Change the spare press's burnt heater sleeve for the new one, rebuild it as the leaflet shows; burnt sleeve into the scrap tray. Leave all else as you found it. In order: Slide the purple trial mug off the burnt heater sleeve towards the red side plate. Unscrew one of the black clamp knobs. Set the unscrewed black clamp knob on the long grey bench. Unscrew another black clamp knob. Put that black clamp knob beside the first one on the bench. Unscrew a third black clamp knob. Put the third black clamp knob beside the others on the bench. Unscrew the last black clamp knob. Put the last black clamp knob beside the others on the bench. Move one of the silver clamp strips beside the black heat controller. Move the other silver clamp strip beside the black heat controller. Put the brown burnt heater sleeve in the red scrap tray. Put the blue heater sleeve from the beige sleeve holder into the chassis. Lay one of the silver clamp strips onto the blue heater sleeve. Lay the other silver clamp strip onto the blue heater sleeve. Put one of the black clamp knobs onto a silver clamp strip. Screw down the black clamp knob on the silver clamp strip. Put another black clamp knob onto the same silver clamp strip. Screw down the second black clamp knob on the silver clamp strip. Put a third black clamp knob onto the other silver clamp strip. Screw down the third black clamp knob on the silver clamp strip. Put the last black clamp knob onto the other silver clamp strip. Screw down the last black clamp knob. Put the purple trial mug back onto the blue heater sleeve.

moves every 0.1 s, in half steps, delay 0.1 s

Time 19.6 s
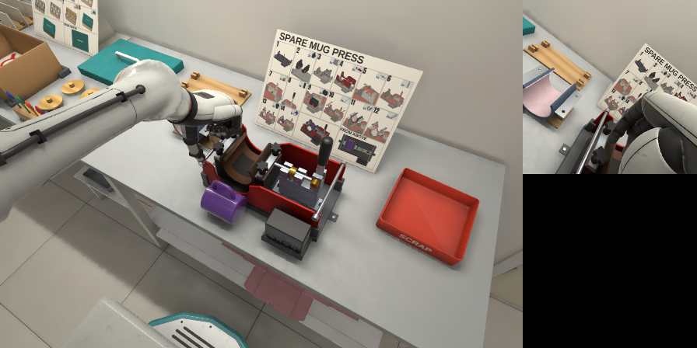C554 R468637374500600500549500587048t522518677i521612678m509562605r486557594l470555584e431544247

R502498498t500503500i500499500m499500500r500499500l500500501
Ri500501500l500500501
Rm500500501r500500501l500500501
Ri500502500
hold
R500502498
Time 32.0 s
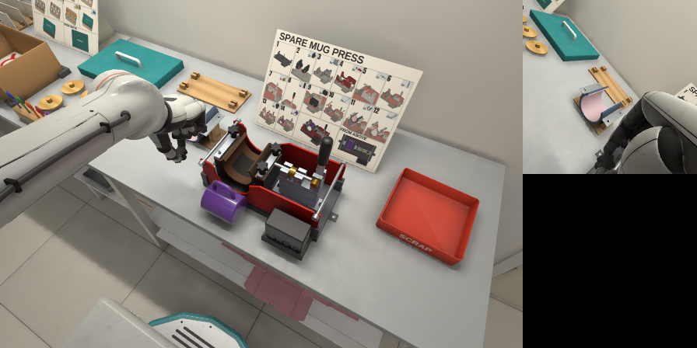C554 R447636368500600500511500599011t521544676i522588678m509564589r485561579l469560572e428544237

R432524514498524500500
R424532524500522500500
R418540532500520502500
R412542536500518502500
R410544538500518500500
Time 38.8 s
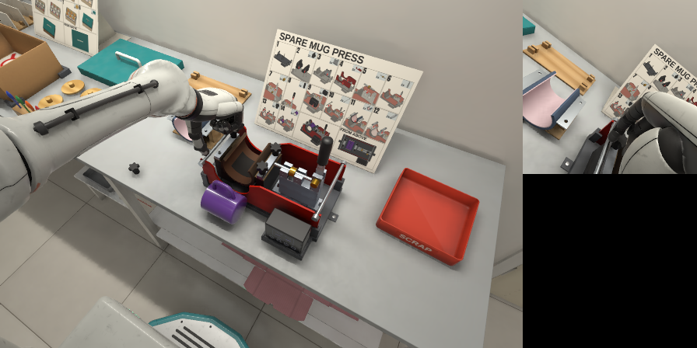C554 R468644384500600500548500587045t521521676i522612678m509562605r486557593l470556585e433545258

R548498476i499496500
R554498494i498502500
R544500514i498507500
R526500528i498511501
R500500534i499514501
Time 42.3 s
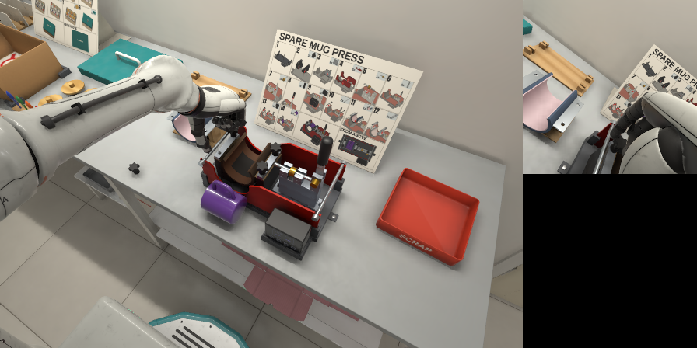C554 R468643386500600500549500587051t521521676i521623678m509562605r486557593l470556585e434545259

R528500462i500487500
R548498476i498491500
R558500492
R548500514i497507501
R528502528i497512501
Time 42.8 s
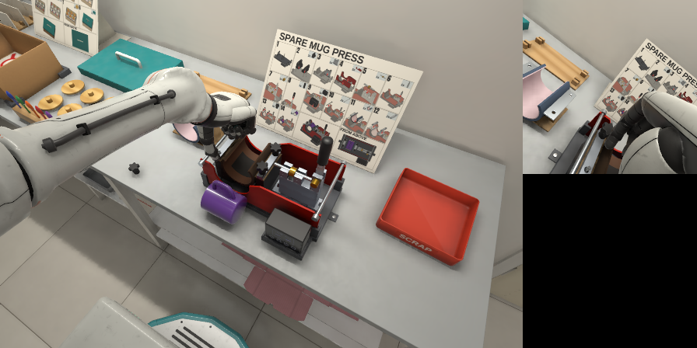C554 R476643380500600501548500588039t521521676i523599677m509562605r486557593l470556585e433545255

R498502536i497515501
R472500534i498513500
R452498520i501509500
R446498502i502500500
R456498482i503494501
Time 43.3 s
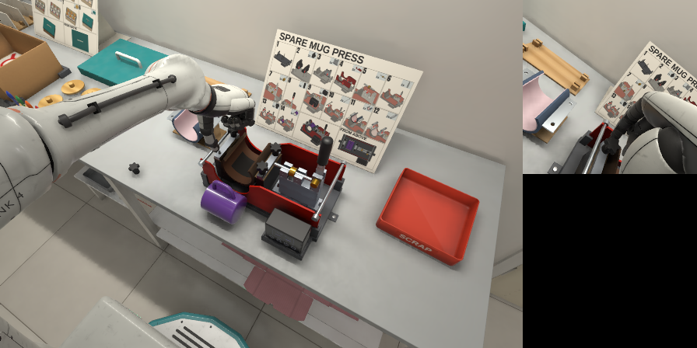C554 R473643387500600500549500587050t521521676i519622677m509562605r486557593l470556585e435546261

R476500468i502491501
R504500462500500500500i501490500
R528498466i500494500
R546498478i498496499
R554500496i497502500
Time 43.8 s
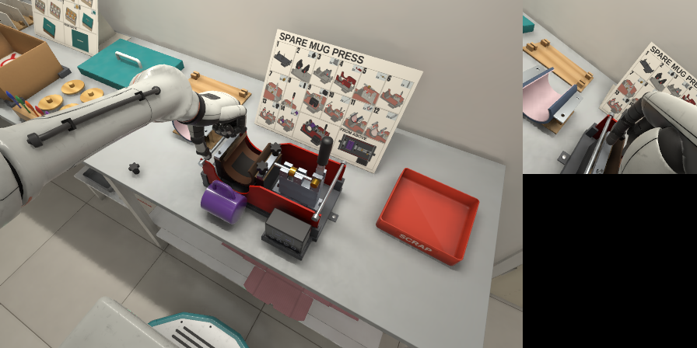C554 R471643380500600501548499588042t521521676i524605678m509562605r486557593l470556585e433545254

R546502514i497508500
R528500530i498511501
R498498534i500507500
R478498530
R484498526i501500500
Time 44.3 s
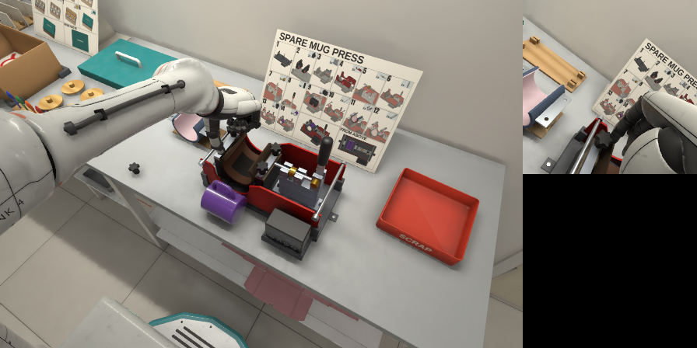C554 R477643386500600500549500587047t521521676i520615678m509562605r486557593l470556585e435546260

R496500522i502496500
R504500510i501495500
R504498502
Ri500499500
hold
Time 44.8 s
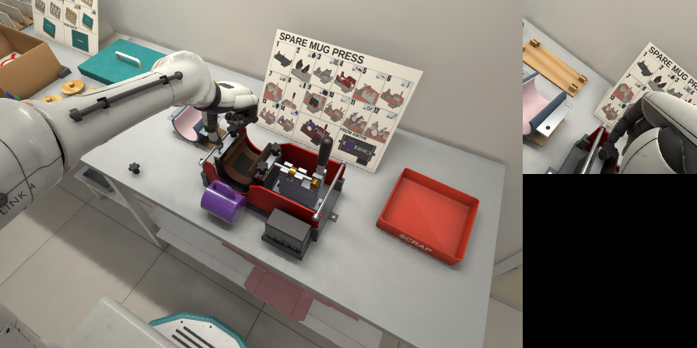C554 R476643390500600500549500587045t521521676i521612678m509562605r486557593l470556585e436546264

hold
hold
R500496496
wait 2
R500498498
hold
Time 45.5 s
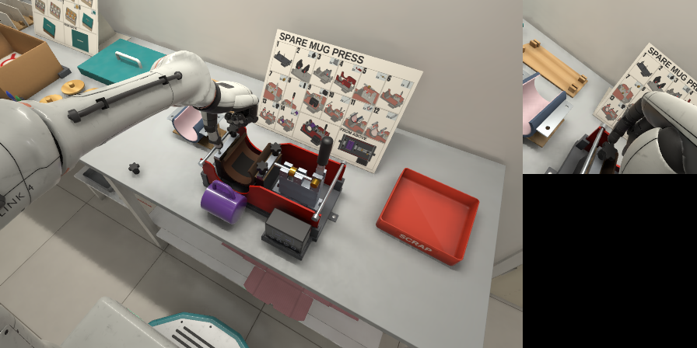C554 R476643389500600500549500587045t521521676i521612678m509562605r486557593l470556585e436546264

hold
R504498502500484500500t500505500i500495500
R508498506500468500500t500508500i500492500
R510498510502464500500t500512500i500488500
R510498512502464502500t500502500i500498500
R508498510502462502500t501508499i501493499m500500497r500500498l500500498
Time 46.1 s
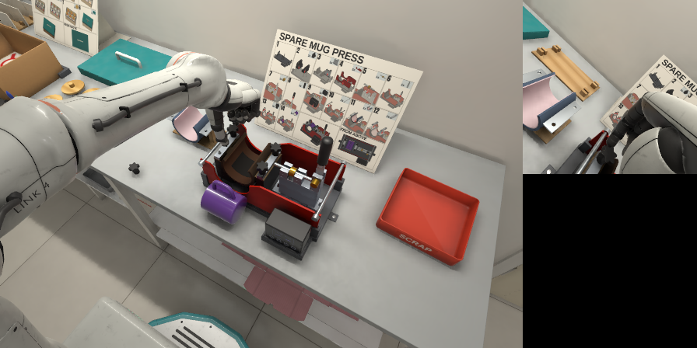C554 R478643391501600500529500596031t521530676i521603678m509562605r486557593l470556585e438547265

R506498508502464502500t500501500i500497500m500500501r500500501l500499500
R502496506502472500500t500507500i500491500r500500501
R500498504500484500500t500509501i500491501l500500501
R500498502500494502500t500510500i500489500
R502498498502498502500t500510500i500488500
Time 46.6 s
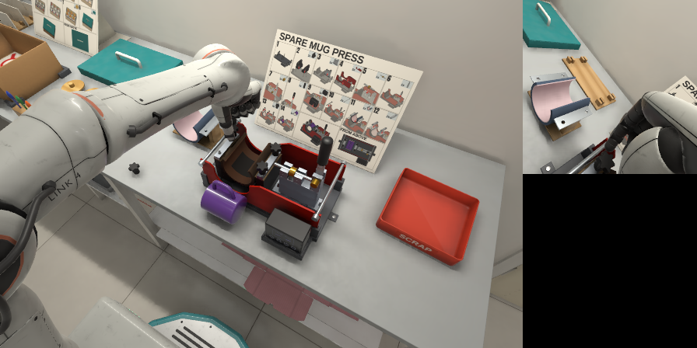C554 R479643394501600500504500600019t521538677i522594678m509562606r486557594l469555585e441548270

Rt500511500i500494500l501500500
Rt500501499i500497499m500500499
Rt501507497i502490496m500500497r500500497l501500498
Rt501512495i503483494m500499495r500500496l501500496
Rt502517495i503482494r500500496
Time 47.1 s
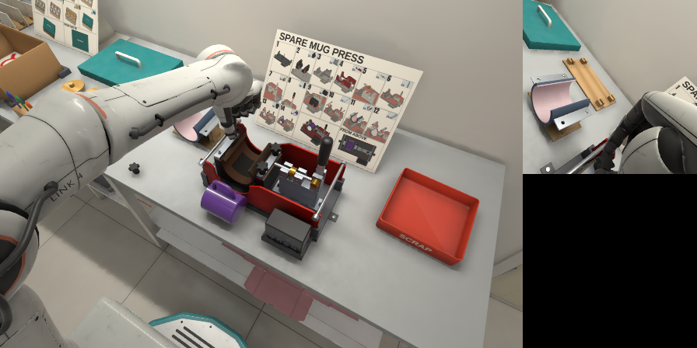C554 R479643394500600501504499600012t522542676i522588678m509562604r486557593l470555584e442548270

R498498498500496500500m500500495r500500496l501501496
R500496496498480500500t501517496m500500495r500500496l501501496
R500494498500460500500r500500496
R500492498500444500500m500500496r500501496l500501497
R500490498500436502500m500500496r500501496l500501497
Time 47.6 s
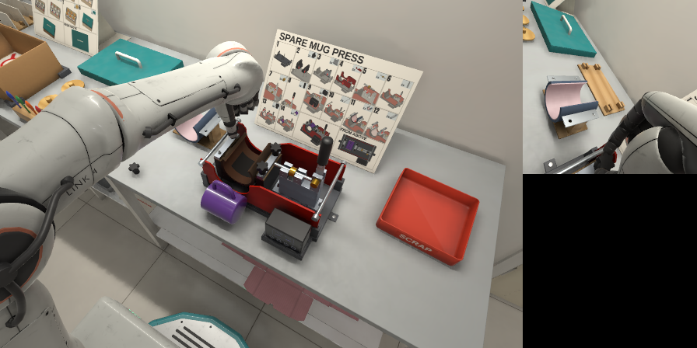C554 R479642394501600500483500599010t522543676i522587678m509562597r486557586l470556578e443549272

R500486498500436502500
R502484498500444502500m500500496r500501496l500501497
R502476498500460502500
R502464498498482504500m500501496r499501497l500501498
R500462498r499502498l500501499
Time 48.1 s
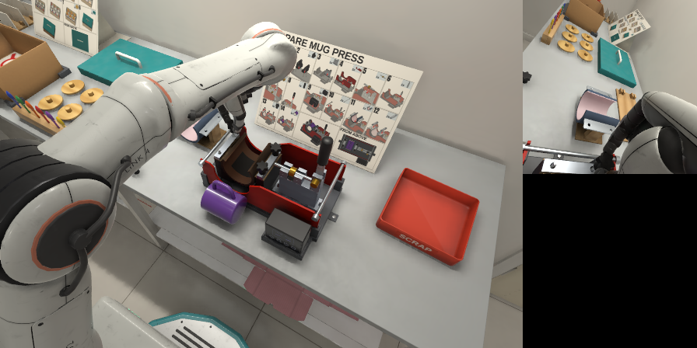C554 R479638394501600501439500580010t522543676i522587678m510562591r486558581l469558573e451555281

hold
R498494498500500500500
hold
hold
R486498482500512500500
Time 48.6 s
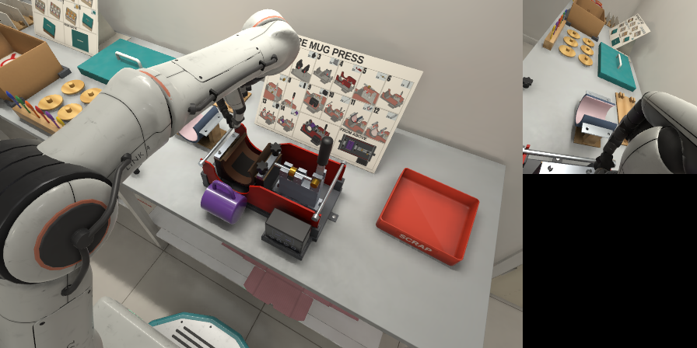C554 R479634394500600500439500579011t522543676i522587678m510563589r486560580l469559572e452555282

R470498466500524500500
R458494456500532500500
R456494452500536500500
R454496450500538500500
R452496450500538500500
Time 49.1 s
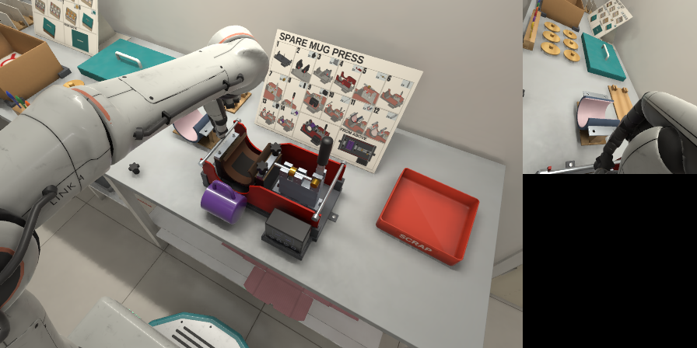C554 R470634384500600500461500592011t521543676i522587678m510563589r486560580l469559572e443548268

R452496452500536500500
R452496452500536498500
R450498452500536498500
R448502458500536500500
R448508468498534500500
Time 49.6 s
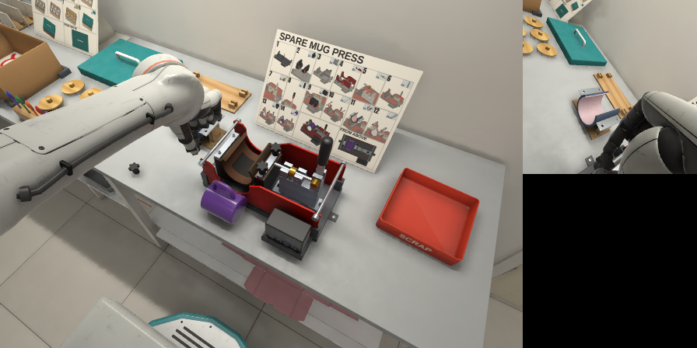C554 R456634372500600501496499600011t521543676i522587678m510563589r486560580l469559572e431544246

R446512476498530500500
R442518488498528500500
R438526502498526500500
R436534510498524500500
R432540518500522500500
